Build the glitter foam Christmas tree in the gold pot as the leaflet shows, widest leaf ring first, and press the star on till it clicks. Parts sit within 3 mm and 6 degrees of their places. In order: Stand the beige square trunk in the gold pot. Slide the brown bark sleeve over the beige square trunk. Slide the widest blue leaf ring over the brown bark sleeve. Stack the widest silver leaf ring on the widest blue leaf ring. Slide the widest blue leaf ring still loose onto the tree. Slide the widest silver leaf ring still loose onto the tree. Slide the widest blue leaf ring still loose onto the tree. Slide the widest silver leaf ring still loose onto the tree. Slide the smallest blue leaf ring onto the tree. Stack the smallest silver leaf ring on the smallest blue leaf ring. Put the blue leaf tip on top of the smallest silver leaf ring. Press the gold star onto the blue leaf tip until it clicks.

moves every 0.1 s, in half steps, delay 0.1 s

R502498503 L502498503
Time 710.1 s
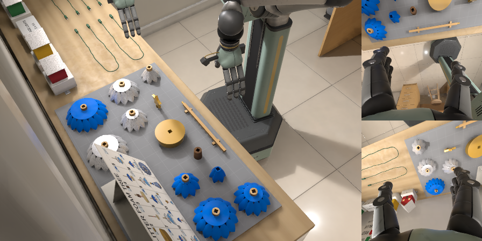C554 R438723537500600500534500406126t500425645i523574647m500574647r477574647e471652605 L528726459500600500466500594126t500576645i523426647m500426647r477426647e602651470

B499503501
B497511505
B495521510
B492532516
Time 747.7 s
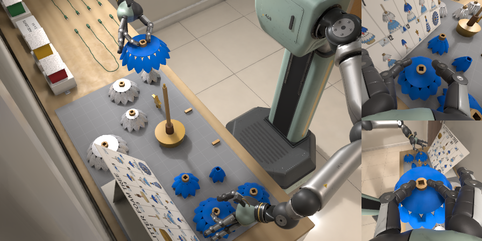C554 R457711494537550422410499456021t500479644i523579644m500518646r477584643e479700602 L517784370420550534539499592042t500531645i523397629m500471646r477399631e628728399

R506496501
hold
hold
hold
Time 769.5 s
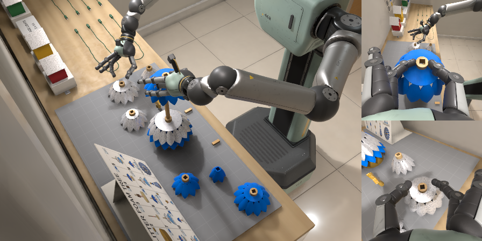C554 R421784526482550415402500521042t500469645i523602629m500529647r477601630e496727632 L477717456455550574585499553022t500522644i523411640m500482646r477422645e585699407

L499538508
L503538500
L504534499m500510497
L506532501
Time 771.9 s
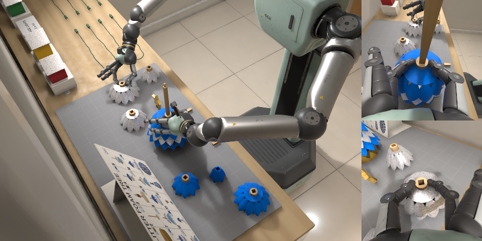C554 R421794524482550415402500521022t500479645i523601631m500518647r477600631e495731628 L476772458454549574585499553025t500522645i523411640m500480647r477422645e586724409

R503480498t500517494i500494505m500475489r500493505 L520486476t500503500m500497500
R505458497500494500500t500516494i500494505r500494505 L534480461500496500500t500507500i500495497m500493500r500492496
R507438493500486500500i500493505r500493504 L546480450500492500500t500502500i500494496m500498500r500486492
R517422486501482502500r500493504 L558490444500484500500t500504500m500497500r500486492
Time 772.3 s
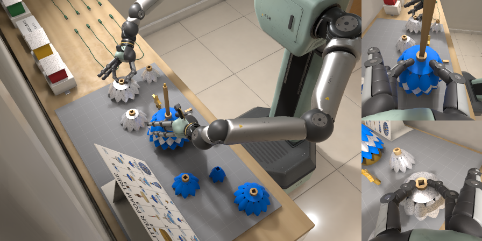C554 R422786523486550414401500516021t500479645i523592638m500518646r477591639e494729628 L482769450452550572583499556034t500527645i523409639m500475647r477415642e594723405

R527414476500478500500 L567498442500474500500t500504500i500491493m500496500r500487491
R537412466500478500500i500496502r500493504 L574506442500468500500i500492493r500488491e616514477
R544412459500478500500i500496503r500493504 L575512444500464500500i500495495e622510485
R547416459500480500500i500495503 L574514445500462500500i500496496e617504493
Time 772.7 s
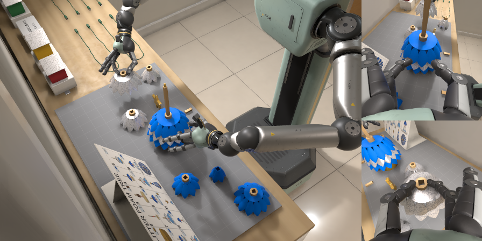C554 R428770518497550413400499503021t500479645i523587641m500518646r477584642e492724627 L495770438439550562571500570040t500530645i523402633m500472647r477401632e612725400

R547416459500480500500 L574516445500462500500i500496496r500497498e612496499
R545418460500480500500i500500499 L571516445501462502500i500496497e607488505
R543416460502478499500i500500499r500499500 L572518446501462502500
R544414461502478499500i500498501 L572516446500462500500i500496496
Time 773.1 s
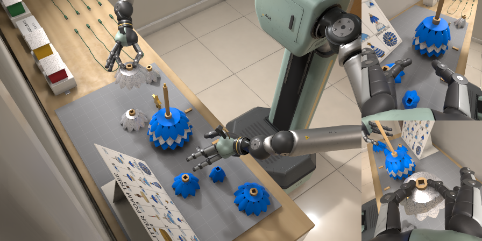C554 R438753509510550414401500488021t500479645i523584643m500517646r477580645e488719623 L510774426424550541547499588042t500531645i523402633m500471647r477398630e638724399

R545412460500480500500i500495502r500499500e477464460 L572514446500462500500i500496496
R547414459500480500500 L572514449501462502500r500498498
R544414459500480500500 L573514448501462502500
R543418457500480500500i500498501r500499500 L573516448500462500500
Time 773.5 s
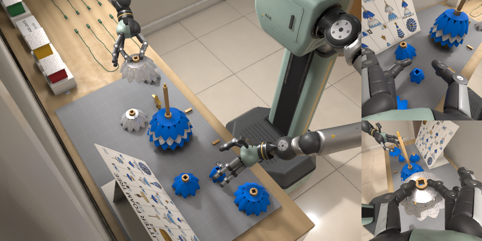C554 R447734499523550417404500473021t500479645i523579644m500517646r477578645e483712615 L525777413415550518520499598042t500531645i523402633m500471647r477399631e657717402

R545416456500480500500 L573518448500462500500
R544422461500480500500 L569516449498462501500
R538428468500484500500 L567514450498462501500
R528448478499488498500e494462465 L567514450500462500500
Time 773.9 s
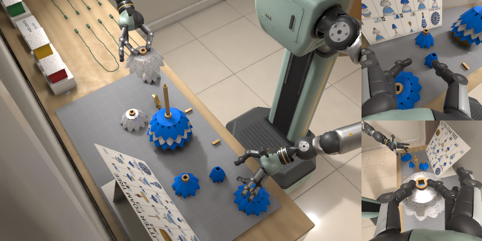C554 R458715489536551422409500458021t500479645i523578645m500517646r477577645e478702601 L542781399414550490488500599042t500531645i523402633m500471647r477399631e670706407

R516472488499492498500e496474481 L562514456500466500500
R508484497e499484491 L548510468500474500500
R506490498498498501500e500488497 L530504481500484500500
L514502492500492500500
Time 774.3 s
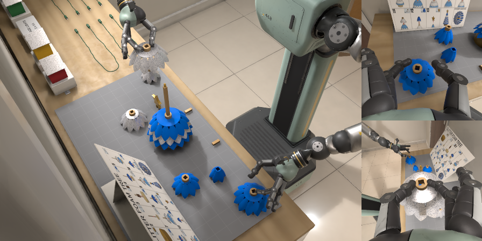C554 R460710487539550423411500455021t500479645i523578645m500517646r477577645e478698599 L552784391417550474469499595042t500531645i523402633m500471647r477399631e673702409

L503500498
hold
hold
hold
hold
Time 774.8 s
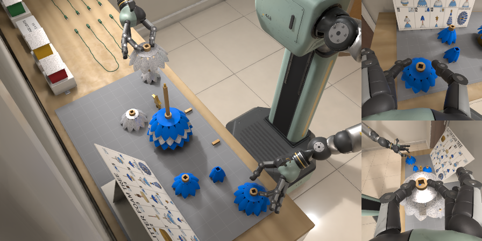C554 R460710487540550423411500454021t500479645i523578645m500517646r477577645e478697599 L553784390418550472467499595042t500531645i523402633m500471647r477399631e673701409

R502498503 L501496504
R502500506 L499496506
hold
L500498503
hold
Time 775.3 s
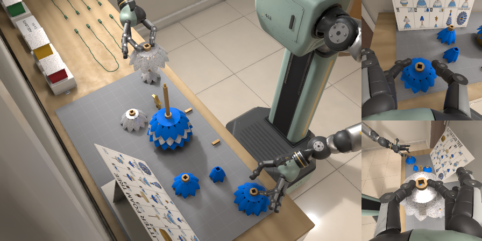C554 R460710488539550423411500454021t500479645i523578645m500517646r477577645e478697599 L553784390418550472468499595042t500531645i523402633m500471647r477399631e673701409

R501498502
R507498495
R513498484
R523498464500502500500
R534500444500504500500
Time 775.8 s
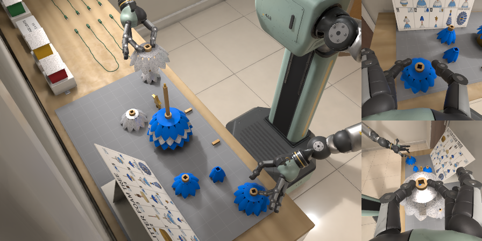C554 R461710486540550423411500454021t500479645i523578645m500517646r477577645e478698598 L553784390418550472467499595042t500531645i523402633m500471647r477399631e673701409

R543506433500504500500
R547516428500504500500
R543526433
R535530446e498516467
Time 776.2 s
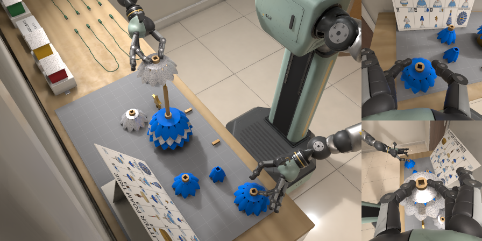C554 R470713469538550422410500456021t500479645i523578645m500517646r477577645e476702588 L553784390418550472467499595042t500531645i523402633m500471647r477399631e673701409

R527536461
R513536481
R510538493
R504538499
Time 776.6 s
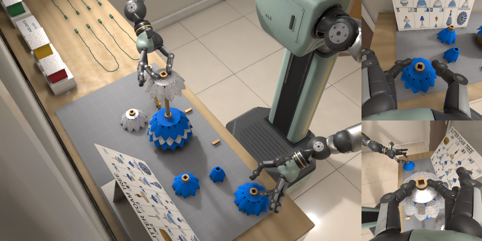C554 R475720461537550422410500457021t500479645i523578645m500517646r477577645e476705585 L553784390418550472467499595042t500531645i523402633m500471647r477399631e673701409

R501536502
R500532503
R501526504
R502518503
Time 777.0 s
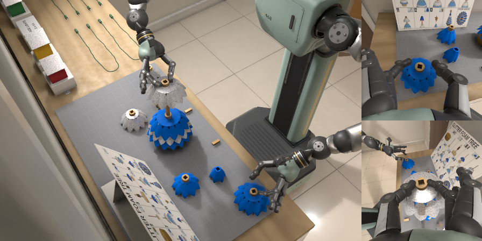C554 R475729461537550422410500457021t500479645i523578645m500517646r477577645e477711586 L553784390418550472468499595042t500531645i523402633m500471647r477399631e673701409

R502510503
hold
hold
R500508503 L500504500
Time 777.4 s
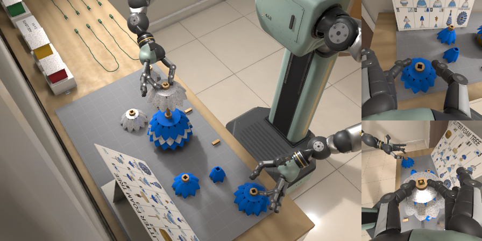C554 R475731461537550422410500457021t500479645i523578645m500517646r477577645e477711586 L553784390418550472467499595042t500531645i523402633m500471647r477399631e673701409

R498522501 L500514500
R496544501 L498526501
R496564501 L497532500
R495584503e505534504 L497532500
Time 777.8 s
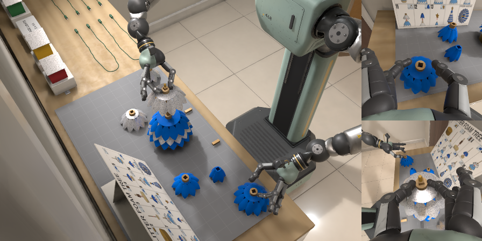C554 R475738461537550422410500457021t500479645i523578645m500517646r477577645e477714586 L553788390418550472468499595042t500531645i523402633m500471647r477399631e672704408

R496596505e506536505 L497528500t500499500m500502499r500498498
R498594504 L498518501t500495500m500506499
R500586500 L500508503t500492500m500509500
R501568502 Lt500489500m500511500
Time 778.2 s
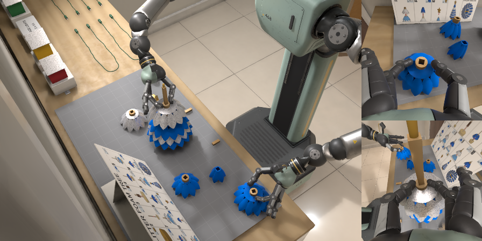C554 R474761461538550422410500457021t500479645i523578645m500517646r477577645e479724587 L552794389418550472468499595033t500527645i523402633m500476646r477400631e670709407

R501542502t500512496m500481493 Lt500489500m500511500
R501520504t500504499m500493498 Lt500498500m500503499r500498498
R502506503t500499500m500501500 Lt500497498i500498499m500508496r500501500
R502498506 Lt500496498i500503502m500510496r500505504
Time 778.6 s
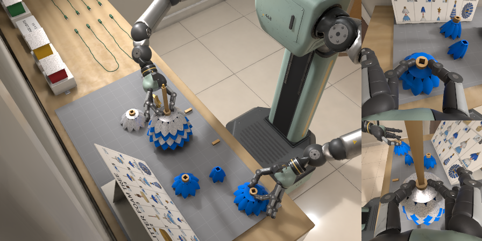C554 R474767461537550422410500457022t500479645i523578645m500518647r477577645e480727586 L552794389418550472467499595024t500522645i523402633m500480647r477400632e670709407

R498496511t500499500 Lt500492497i500506504m500512496r500506505
R489488525t500499500m500500499 L500490500t500492498i500506505m500510497r500505504
R479480539t500499500i500502499m500501500r500502499 L500480500497502500500i500507504r500503502
R464486550t500495500i500505498m500505500r500505498 L498458504497508500500i500507504m500510497r500503502
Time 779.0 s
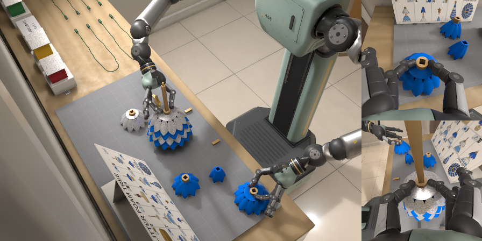C554 R472766464537550422410500457025t500477645i523578645m500520647r477577645e480726589 L552793389418550472468499595022t500522645i523406637m500482646r477408638e670708407

R449500553500502500500t500492500i500513493m500509500r500512494 L494438509500516500500i500507504
R432522546i500516491r500514492 L480426517500522500500i500507504m500511497r500503502
R422542538t500496500i500513491r500513492e497486485 L466422524500528500500i500507504
R415552536500502500500i500511492r500512492 L452420536500532500500i500507503
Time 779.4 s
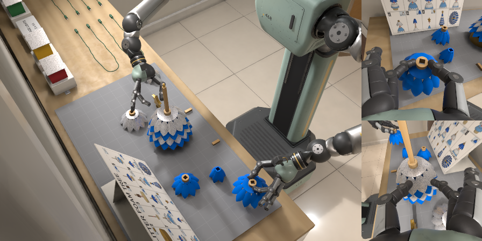C554 R460768474536550422409500458039t500470645i523593637m500527647r477590638e479724593 L549780392415550483480500598022t500521645i523416642m500481646r477411640e673701409

R414554534i500504496r500509493 L444420542500532500500t500492498i500505502m500512496
R418552534500502500500i500504496r500506495 L444422545500532500500t500493498m500511496
R424546532i500505496 L444422545500534500500
R444534525501502502500 L445424547500532500500
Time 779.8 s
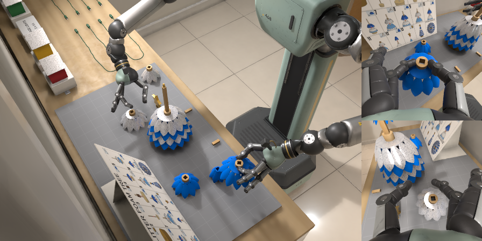C554 R441780482536550421409500459041t500470645i523598632m500529647r477599633e478722585 L537763401413550504504500600022t500521645i523422645m500482646r477413641e672701408

R463520517 L444424552500532500500t500492498m500512496
R483508510i500501499 L444424552500532500500t500493498m500511496
R496500505500502500500 L446426548500532500500e426536469
L446426548500532500500e414528468
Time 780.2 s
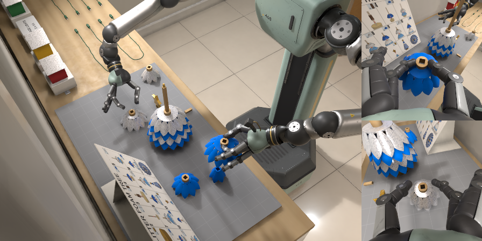C554 R434784485535550421409500460041t500470645i523602629m500529647r477599633e478720575 L523745414418550527531500595022t500521645i523422645m500482646r477413641e659710402

R502500503 L444426549500532500500
L443426551500532500500
L444426549500532500500
L443424551500532500500
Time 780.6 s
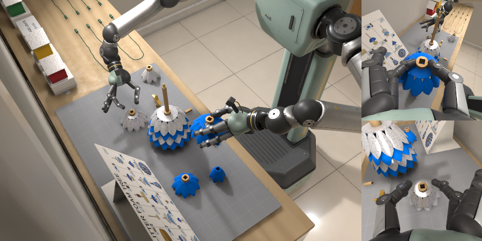C554 R434784485535550421408500460041t500470645i523603629m500529647r477599633e478721575 L512731423425550544551500586022t500521645i523422645m500482646r477413641e643713398

L443426551500530500500
L444426549500530500500
L452436544500528500500
L468454530500520500500
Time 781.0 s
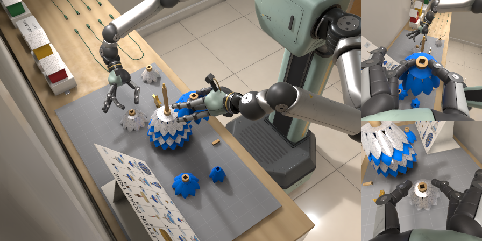C554 R434784485535550421408500460041t500470645i523603629m500529647r477599633e478721575 L500716434437549560569499572022t500521645i523422645m500482646r477413641e618710396

L483472517498510501500
L494484509498504501500
L498490504500502500500
L500496503
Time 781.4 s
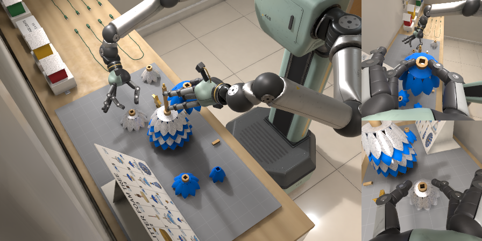C554 R434784485535550421408500460041t500470645i523603629m500529647r477599633e478721575 L496710437442550565574500567022t500521645i523422645m500482646r477413641e607704398

hold
hold
L501498502
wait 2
R504498499 L503498500
hold
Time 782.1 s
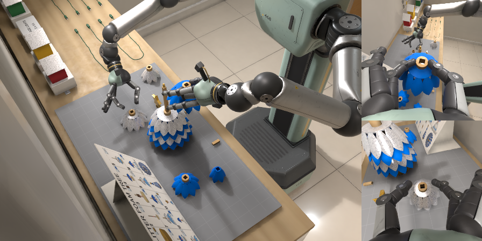C554 R434784485535550421408500460041t500470645i523603629m500529647r477599633e478721575 L496710438442550565575499567022t500521645i523422645m500482646r477413641e606704398

R506496501
L503498500500502500500
hold
hold
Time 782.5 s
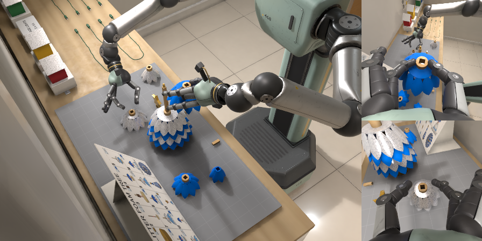C554 R434784484535550421408500460041t500470645i523603629m500529647r477599633e478721575 L496710437443550565575499566022t500521645i523422645m500482646r477413641e606704398

L492500513e488496501
L479498525e478494503
Re501498492 L464500543500498500500
L452502556
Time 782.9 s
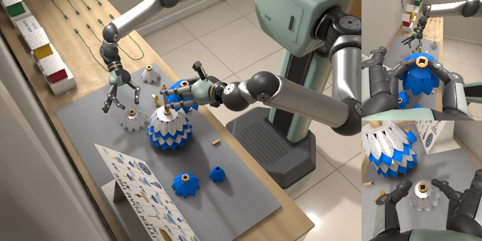C554 R434784484535550421408500460041t500470645i523603629m500529647r477599633e478721576 L494710440443550565575499566022t500521645i523422645m500482646r477413641e605703399

L445510561
L446524558
L456530549
L468536538
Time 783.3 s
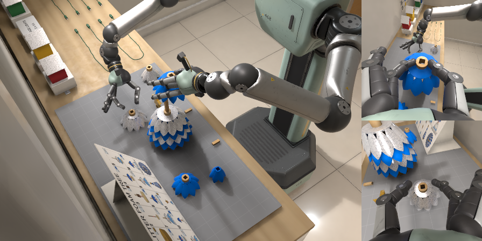C554 R434784485535550421408500460041t500470645i523603629m500529647r477599633e478720576 L482713452443550565575499566022t500521645i523422645m500482646r477413641e594704402

L482538523
L493538515
L500536507
L502534503
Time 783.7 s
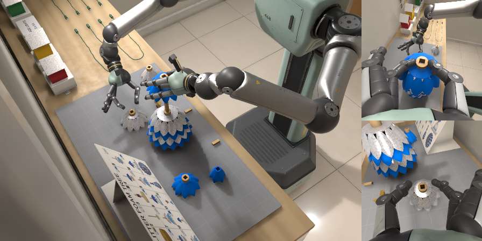C554 R434784485535550421408500460041t500470645i523603629m500529647r477599633e478720576 L477722458443550565575499567022t500521645i523422645m500482646r477413641e590710404

L503534500
L503532500
L501522502
L501514502
